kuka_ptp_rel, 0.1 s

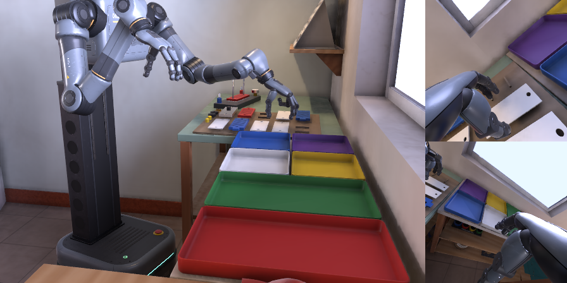R joints 11 18 -3 143 14 -115 20, 454 -247 1041, 0 0 -100, 100 0 0, 96, tips 17 -13 122, 29 106 123, 6 107 125, -18 107 121. L joints 36 12 -24 75 -1 -76 47, 698 152 864, -1 0 -100, -96 -27 1, 63, tips 17 -7 124, 27 -87 125, 6 -87 124, -13 -40 67. Torso joints 666. Base. Camera 1195 -1297 1198, -46 85 -28, 88 48 0

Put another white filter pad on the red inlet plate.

R: PTP_REL {A1 -0.29, A2 -0.01, A3 -0.05, A4 0.02, A5 -0.08, A6 0.27, A7 -0.06}
L: PTP_REL {A1 0.16, A2 0.28, A3 -0.65, A4 -0.40, A5 0.33, A6 0.39, A7 0.56}
SET_torso({t1 1.3})
